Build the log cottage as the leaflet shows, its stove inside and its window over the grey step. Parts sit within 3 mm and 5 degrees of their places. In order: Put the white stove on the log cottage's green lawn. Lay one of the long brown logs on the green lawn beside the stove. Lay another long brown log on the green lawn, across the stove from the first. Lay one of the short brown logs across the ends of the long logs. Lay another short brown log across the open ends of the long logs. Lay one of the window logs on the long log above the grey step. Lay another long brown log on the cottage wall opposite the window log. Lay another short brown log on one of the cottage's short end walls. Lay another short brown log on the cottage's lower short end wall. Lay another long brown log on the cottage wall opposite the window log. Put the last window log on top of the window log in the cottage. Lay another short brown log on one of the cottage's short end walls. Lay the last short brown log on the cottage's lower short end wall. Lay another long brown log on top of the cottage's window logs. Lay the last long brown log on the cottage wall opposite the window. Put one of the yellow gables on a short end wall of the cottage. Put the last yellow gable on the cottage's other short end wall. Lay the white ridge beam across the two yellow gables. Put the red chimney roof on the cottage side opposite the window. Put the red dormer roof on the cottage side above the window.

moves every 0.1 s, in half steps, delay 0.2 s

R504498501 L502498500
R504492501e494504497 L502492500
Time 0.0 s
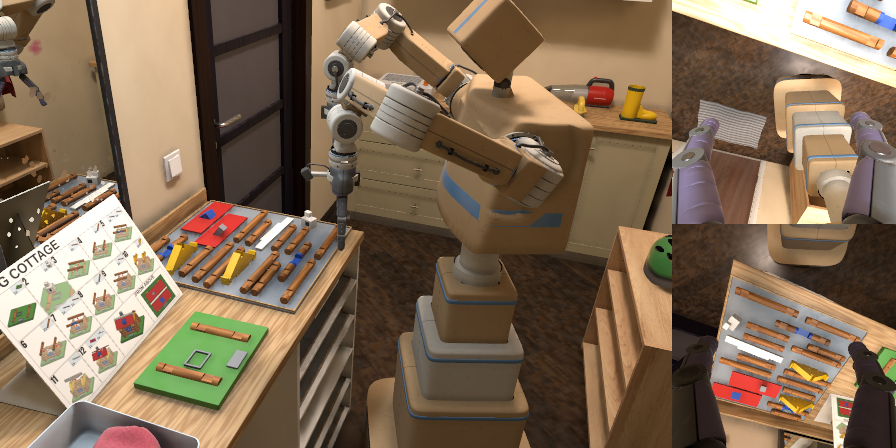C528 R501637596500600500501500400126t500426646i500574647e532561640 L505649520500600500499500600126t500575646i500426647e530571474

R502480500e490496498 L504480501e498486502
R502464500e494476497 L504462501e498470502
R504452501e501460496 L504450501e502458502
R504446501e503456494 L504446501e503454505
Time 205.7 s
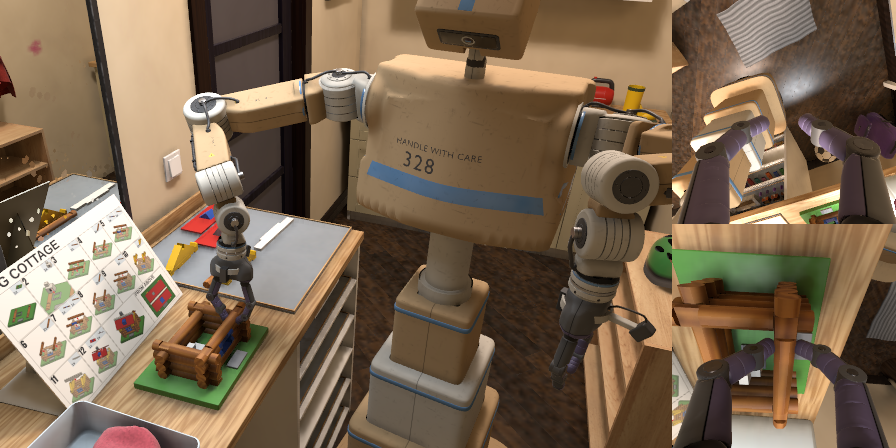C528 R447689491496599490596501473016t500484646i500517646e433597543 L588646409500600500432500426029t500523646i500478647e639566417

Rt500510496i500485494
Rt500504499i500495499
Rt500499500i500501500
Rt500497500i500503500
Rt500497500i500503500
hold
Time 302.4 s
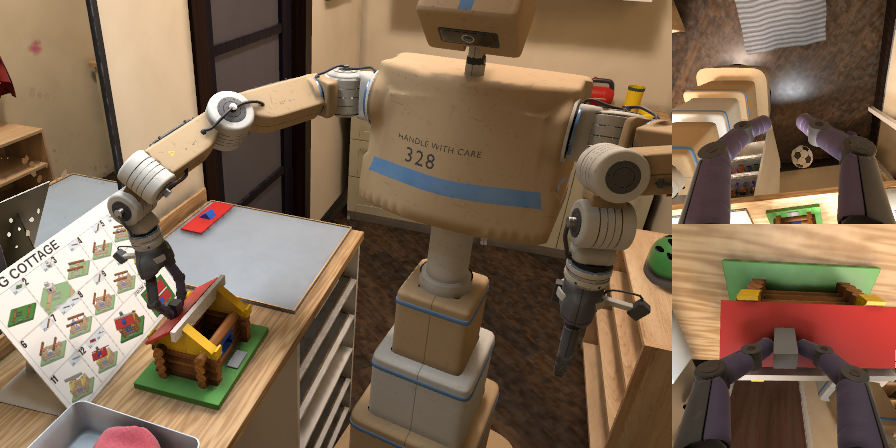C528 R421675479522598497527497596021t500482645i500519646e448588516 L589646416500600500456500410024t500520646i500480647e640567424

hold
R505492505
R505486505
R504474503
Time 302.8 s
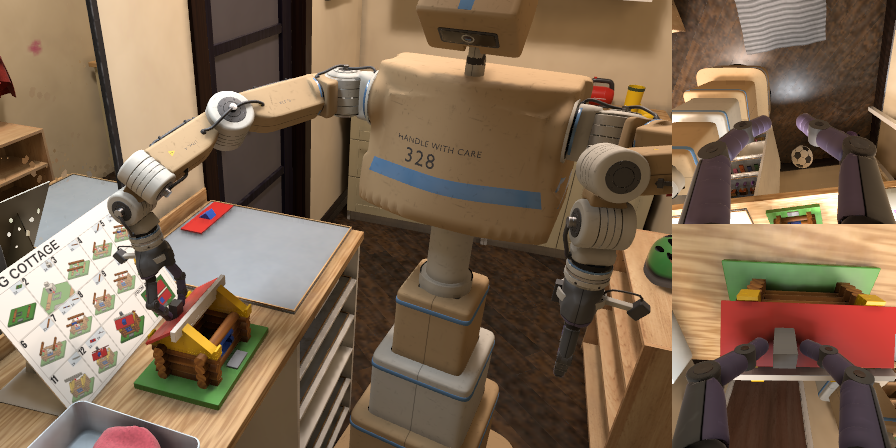C528 R421675479522598497527497596031t500476645i500524646e448588516 L589646416500600500456500410024t500520646i500480647e640567424

R505460505
R521450508
R545444511501500506500e467448557
R569440513502500511500e461442574
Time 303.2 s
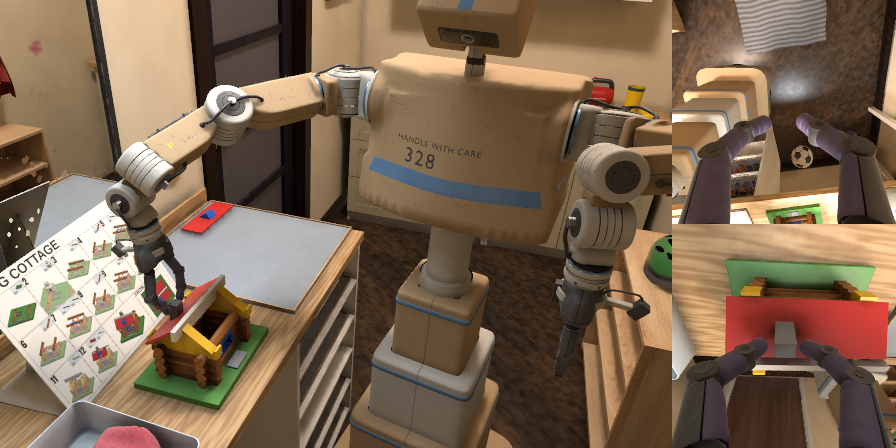C528 R421670479522598497527497596031t500476645i500524646e447585517 L589646416500600500456500410024t500520646i500480647e640567424

R586442517501500515500e475442565
R595450516503500515500e493448537
R601456515503500515500e506452513
R601460515504500513500e513456498
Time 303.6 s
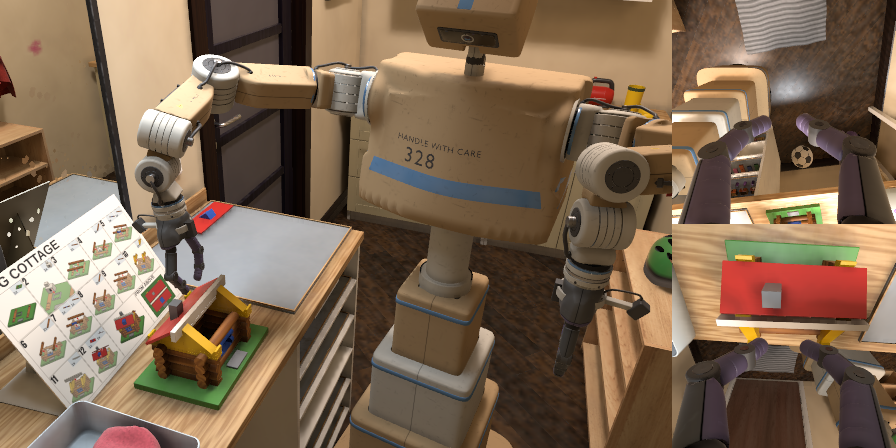C528 R433658481514599497528499596031t500476645i500524646e439572532 L589646416500600500456500410024t500520646i500480647e640566424

R599462517504500513500e519456485
R583470516504500509500e523464474
R559478513e518476479
R533488508504500501500e513484484
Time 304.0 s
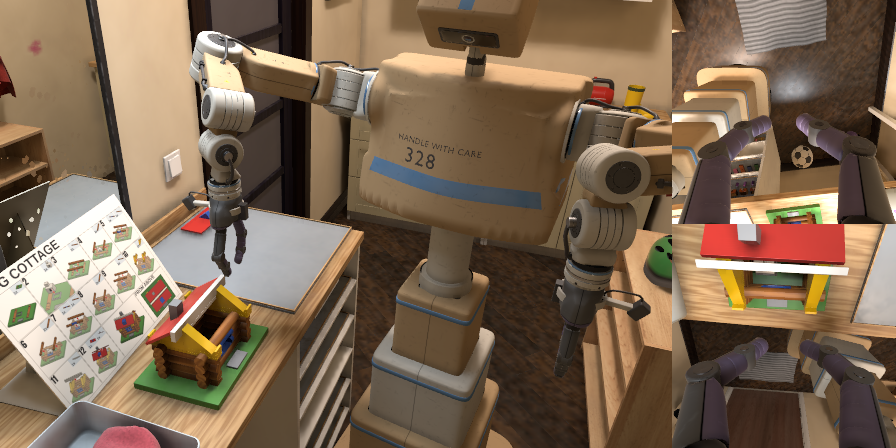C528 R454649483502600498527501596031t500476645i500524646e441562535 L590646416500600500456500410024t500520646i500480647e640567424

R513494505
hold
hold
hold
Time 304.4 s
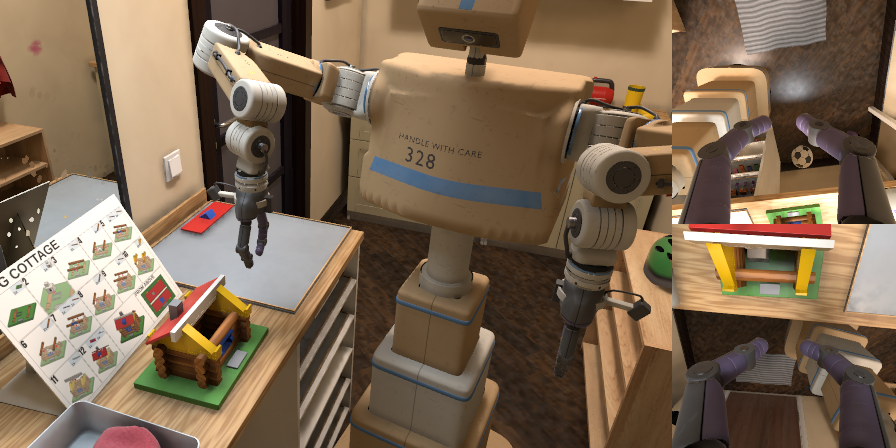C528 R462646485499600500528500596031t500476645i500524646e444558532 L590646416500600500456500410024t500520646i500480647e640567424

hold
hold
R500498500
hold
hold
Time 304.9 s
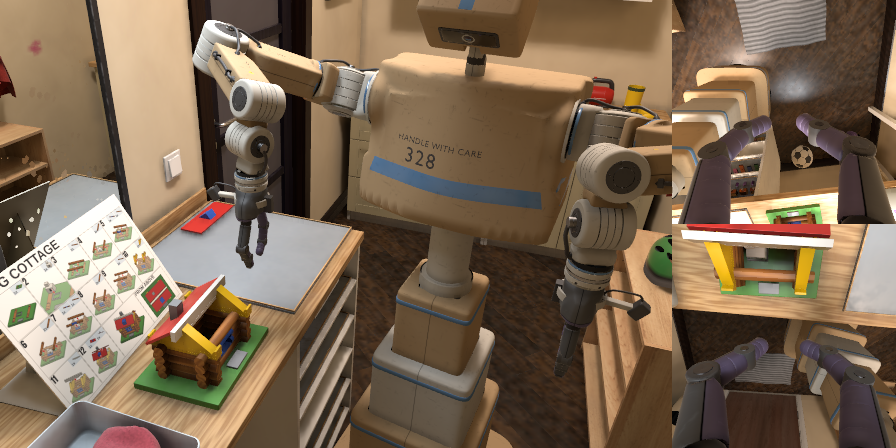C528 R462646485500600500527500596031t500476645i500524646e444558532 L590646416500600500456500410024t500520646i500480647e640567424

hold
R501502504e496516497 L502502502
R502516502e488548498 L502516502e496516499
R502534502e487576495 L502532502e496532499
R500544502e489586496 L500544502e496546497
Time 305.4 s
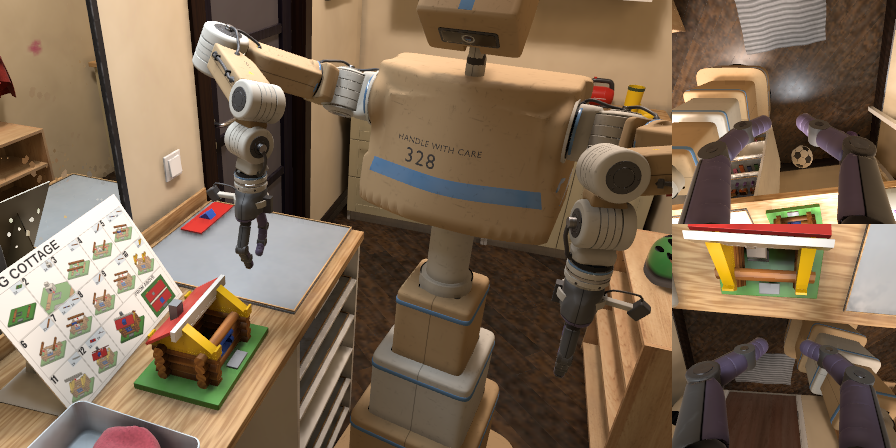C528 R462647485500600500527500596031t500476645i500524646e444559532 L590647416500600500456500410024t500520646i500480647e640567424

R500548502e493576495 L502548502e496550497
R502548502e497558495 L502546502e496548497
R504536503e501542496 L502536502e496542497
R504522503e500530498 L501522504e496530499
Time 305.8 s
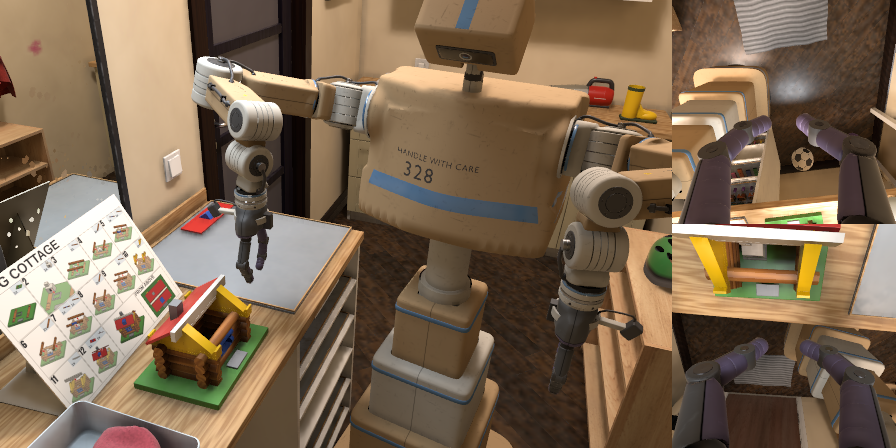C528 R462657485500600500528500596031t500476645i500524646e441576531 L589657416500600500456500410024t500520646i500480647e640576424

Re500510498
hold
hold
hold
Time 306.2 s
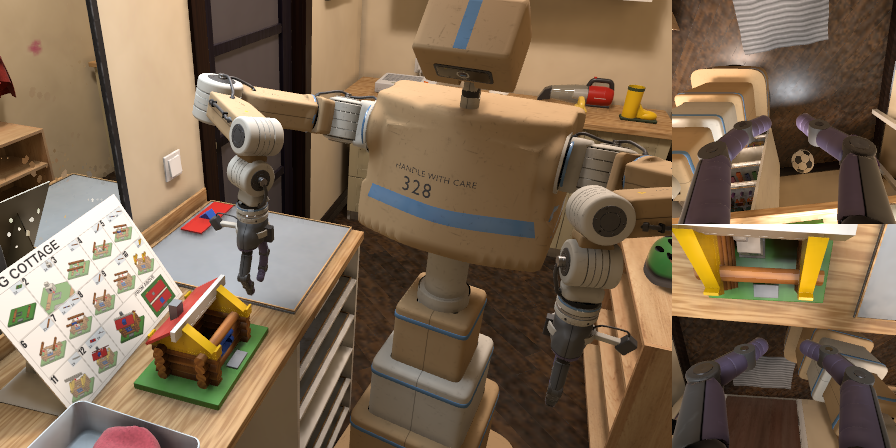C528 R462662485500600500528500596031t500476645i500524646e441582531 L590662416500600500456500410024t500520646i500480647e640582424

R500498502
B497500500
L502498502 B485498500
B470496499
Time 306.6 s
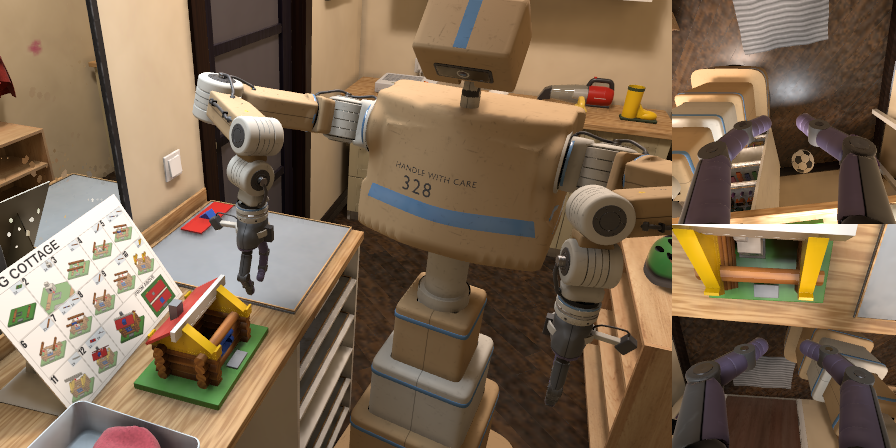C528 R462662485500600500527500596031t500476645i500524646e441582531 L589662416500600500456500410024t500520646i500480647e640582424

R504494511498500500500 B457495497
B452495497
B452495497
B459496498
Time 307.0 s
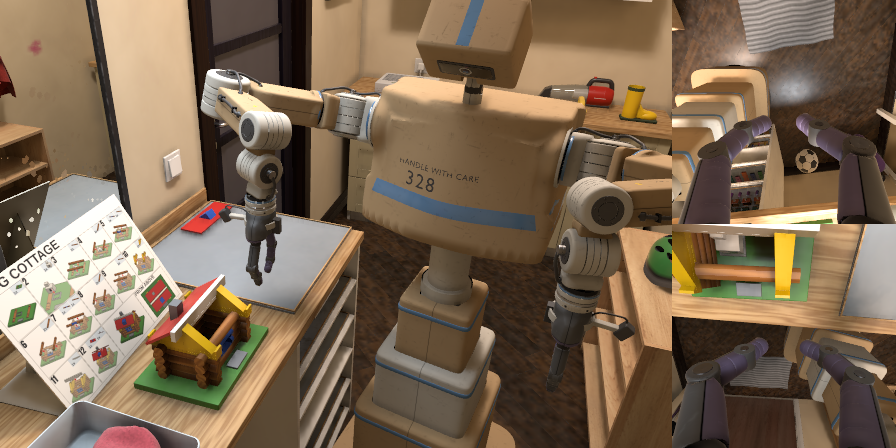C528 R466662496500600500528500596031t500476645i500524646e445582544 L593662427500600500456500410024t500520646i500480647e645582435

B473497498
hold
hold
hold
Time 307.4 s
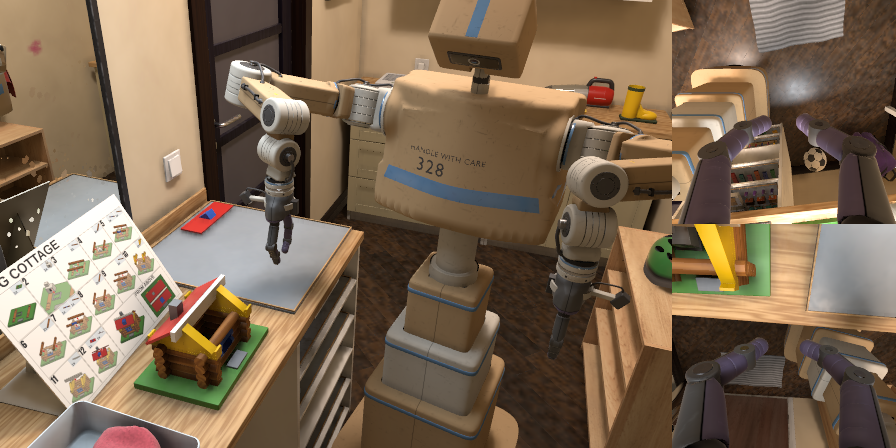C528 R473662513500600500529500596031t500476645i500524646e452582559 L599661443500600499455499411024t500520646i500480647e649582450

hold
hold
hold
hold
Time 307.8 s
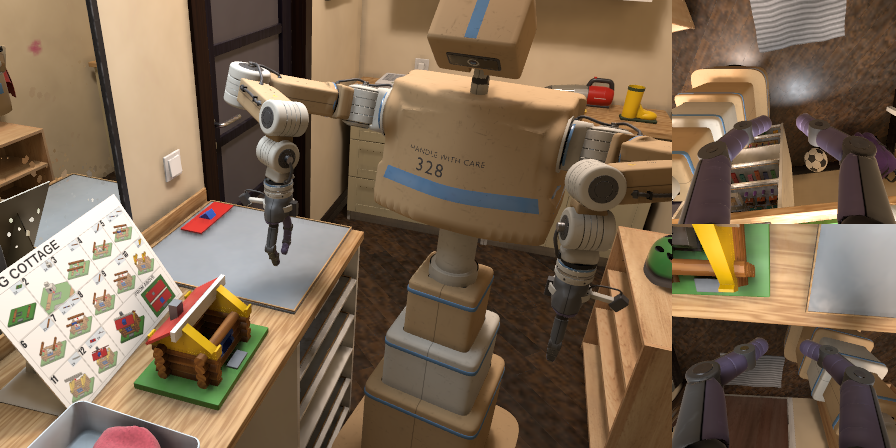C528 R472662513500600500529500596031t500476645i500524646e452582560 L599662442500600500455500411024t500520646i500480647e650582450

hold
hold
hold
R492492519500510500500t500493500i500507500e495494515
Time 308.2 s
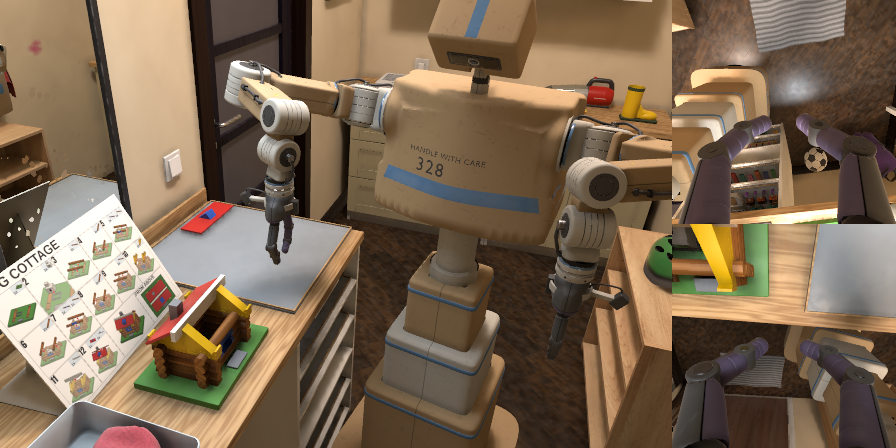C528 R472662513500600500529500596031t500476645i500524646e452582560 L599662442500600500455500411024t500520646i500480647e650582450

R483492537500520500500e491484535
R470512559500536500500e486488554
R462536572500552500500e481498566
R461550578500560500500e483506566
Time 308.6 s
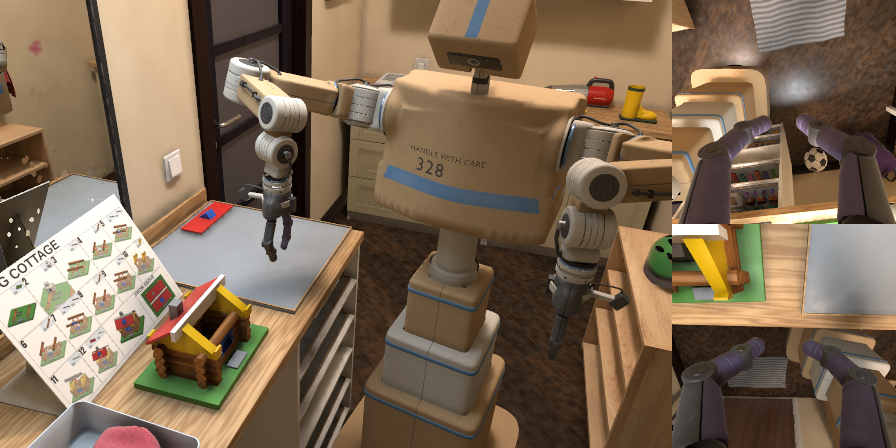C528 R470661517500600500536500593040t500471645i500528646e450580564 L599662442500600500455500411024t500520646i500480647e650582450

R463554576500562500500t500500501e483522566
R463554574500562500500
R461556576500562500500
R461552574500560500500
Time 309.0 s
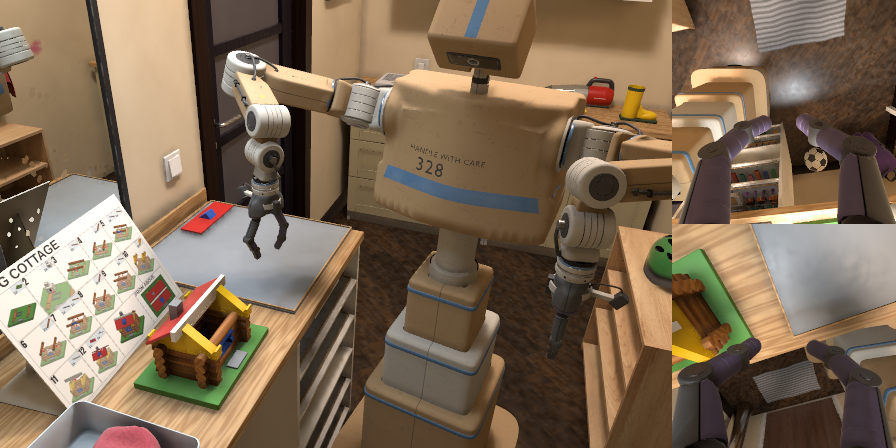C528 R462672532500600500571500570045t500469646i500530646e446582580 L599662443500600500455500411024t500520646i500480647e650582450

R461548578502562500500
R460540580502562502500
R460536584500562502500
R457528585500562500500
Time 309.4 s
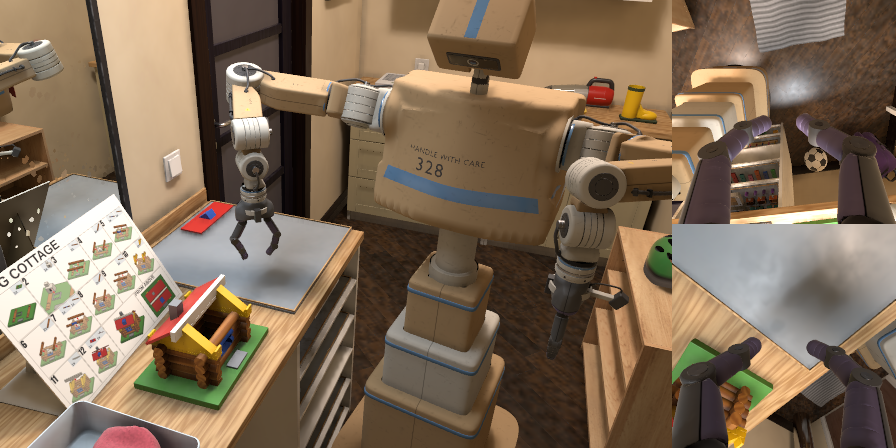C528 R453684549501600500595499530045t500469646i500530646e444592597 L599662443500600500455500411024t500520646i500480647e650582450

R457518585500560500500
R454512589502562502500
R455506587502562502500e531514561 Le498500500
R455500587502562500500e530500555
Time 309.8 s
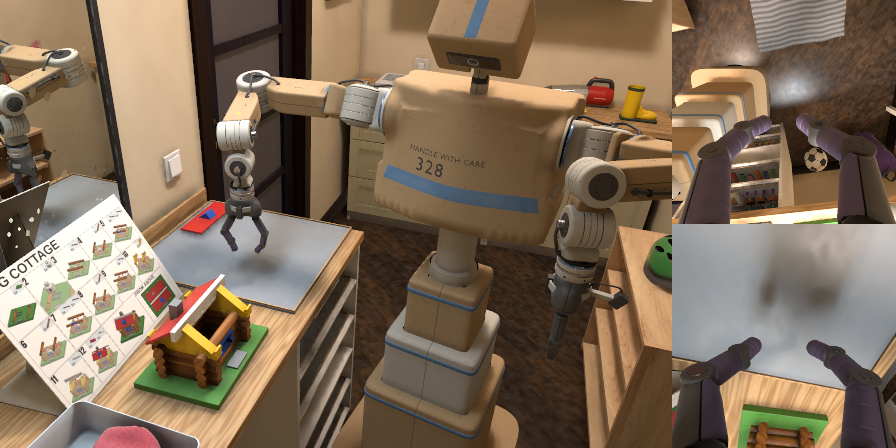C528 R443691567501600499599499483045t500469646i500530646e449601616 L599662443500600500455500411024t500520646i500480647e650582450

R454498589502560500500e526492544
R452498591502562502500e525486537 Le498500500
R452496591502562502500e521482530
R455496587502562502500e516486521
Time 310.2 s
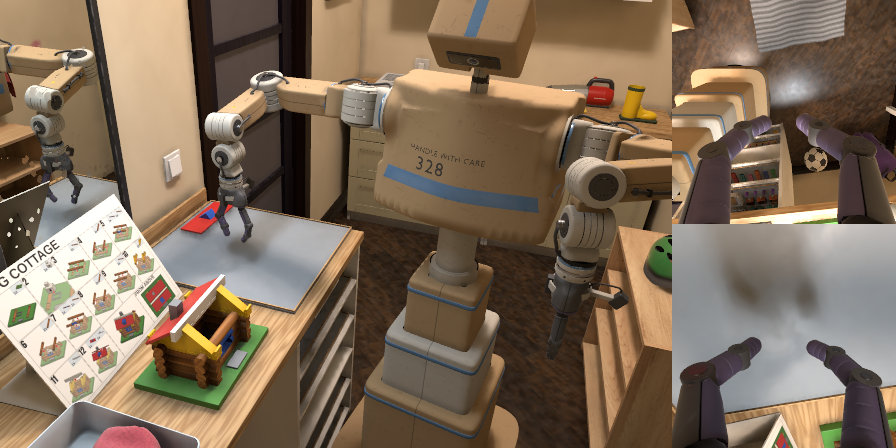C528 R432692586502600500580498441045t500469646i500530646e456603629 L599662443500600500455500411024t500520646i500480647e650582450

R454496589502562500500e508488514
R454496589502562500500
R454498591502562502500
R455498587502560502500
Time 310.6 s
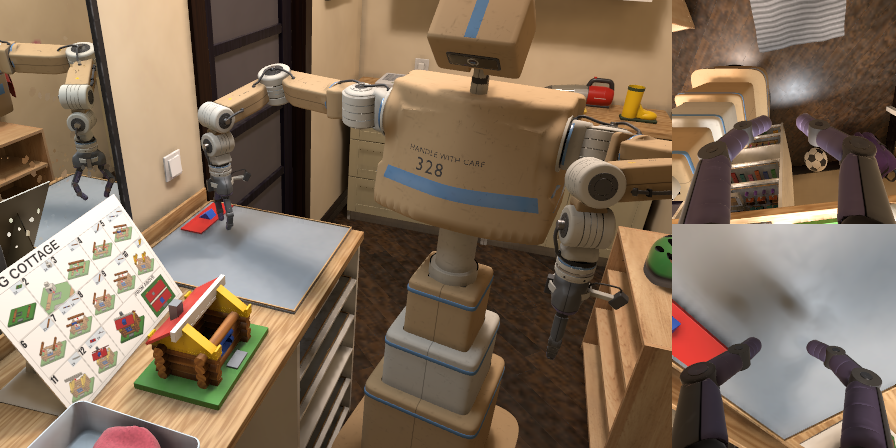C528 R422692606501600500545499410045t500469646i500530646e460600634 L599662443500600500455500411024t500520646i500480647e650582450

R457500587502560500500
R454510589502562500500
R456518583502556500500
R466522563502538502500
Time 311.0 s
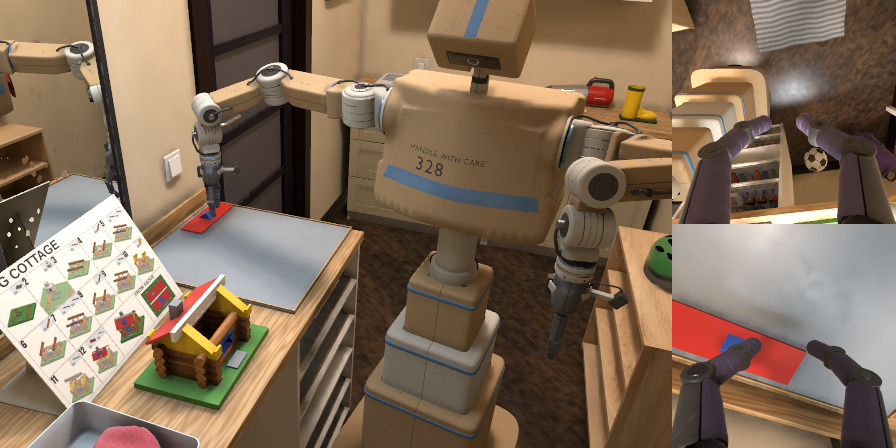C528 R411692626502600499498499400045t500469646i500530646e458600632 L599662443500600500455500411024t500520646i500480647e650582450

R478522541501520504500
R495514517502508502500
hold
hold
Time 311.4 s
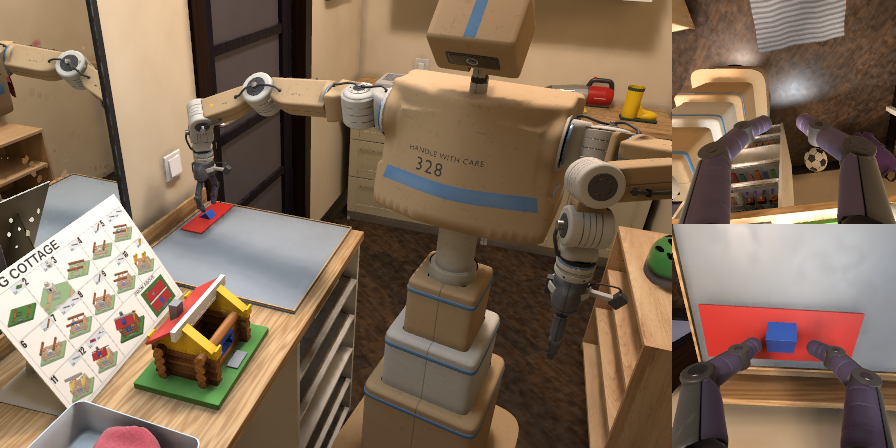C528 R403697639501600499469499405045t500469646i500530646e452604622 L599662443500600500455500411024t500520646i500480647e650582450

hold
hold
hold
hold
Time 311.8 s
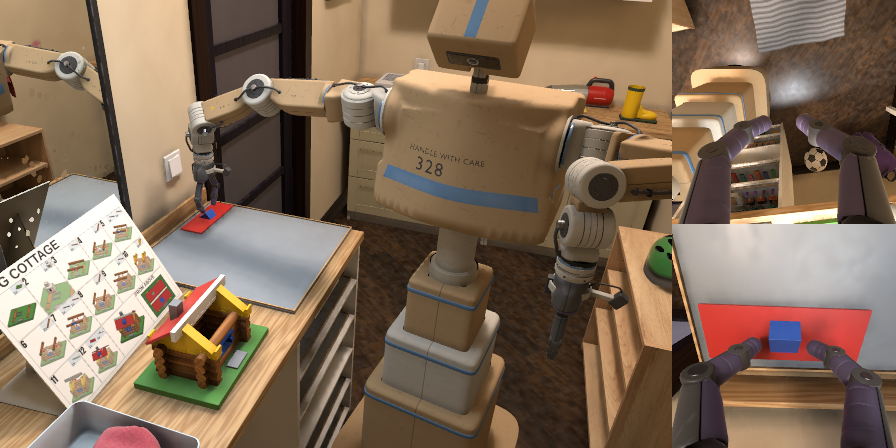C528 R403698640501600500468500405045t500469646i500530646e452605622 L599662443500600500455500411024t500520646i500480647e650582450

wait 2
R500504502
R500514502502500502500
R502518500
R502516500
R502512500
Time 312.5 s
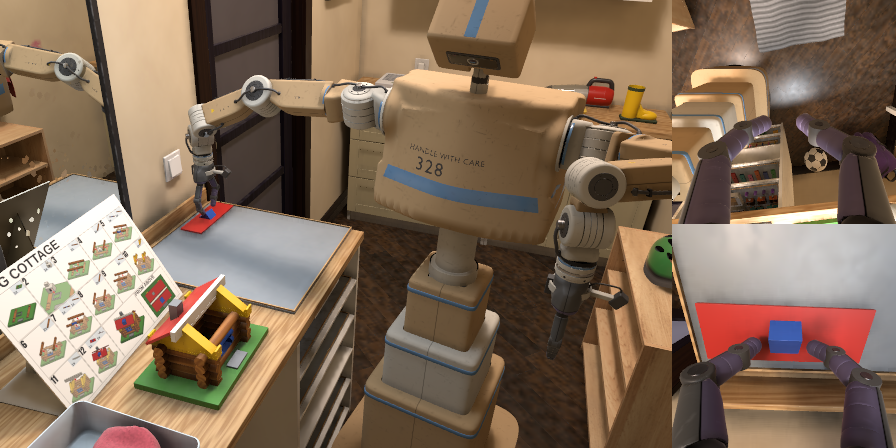C528 R402700640500600500468500405045t500469646i500530646e452605622 L599662443500600500455500411024t500520646i500480647e650582450

R504506501
hold
hold
R502496500
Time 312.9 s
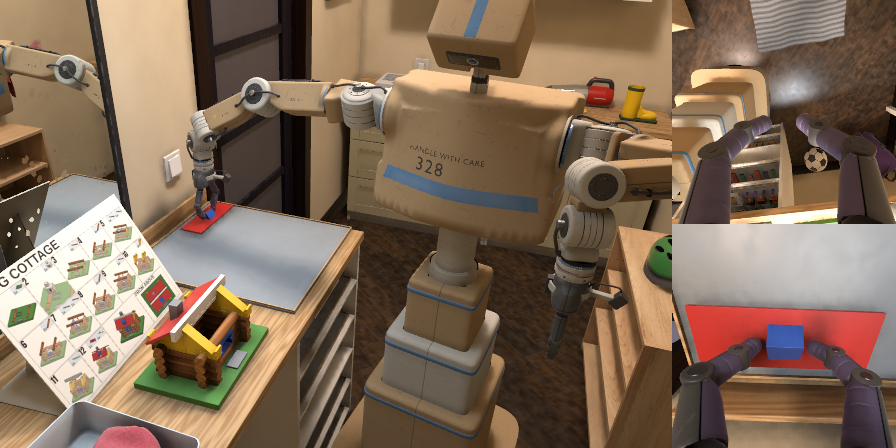C528 R402704640500600500468501405045t500469646i500530646e452606621 L599662443500600500455500411024t500520646i500480647e650582450

hold
hold
Rt500506500i500495500
hold
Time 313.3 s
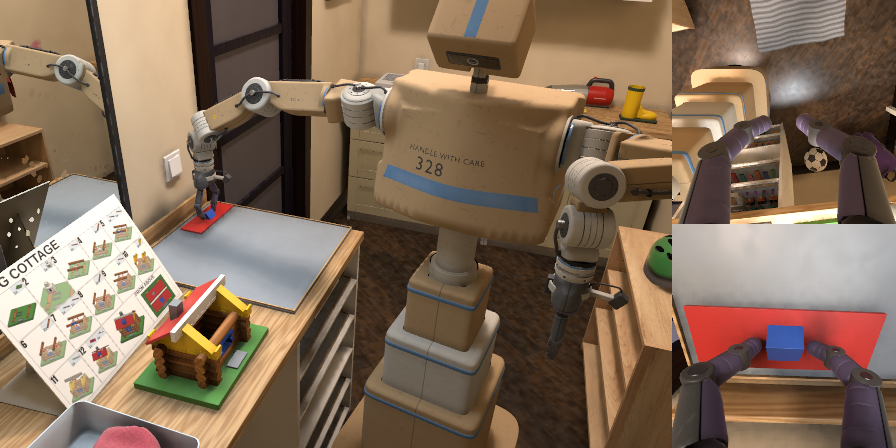C528 R402704640500600500468500405045t500469646i500530646e452606621 L599662443500600500455500411024t500520646i500480647e650582450

Rt500506500
Rt500506500i500495500
Rt500506500i500495500
Rt500507498i500491498
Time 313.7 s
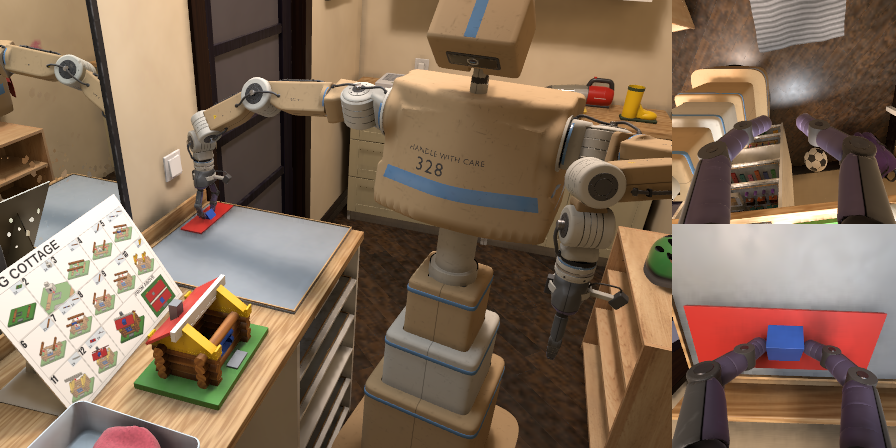C528 R402704640500600500468500405034t500476647i500526647e452606621 L599662443500600500455500411024t500520646i500480647e650582450

Rt500520491i500471488
Rt500531483i500455475
Rt500534481i500451470
Ri500450470
hold
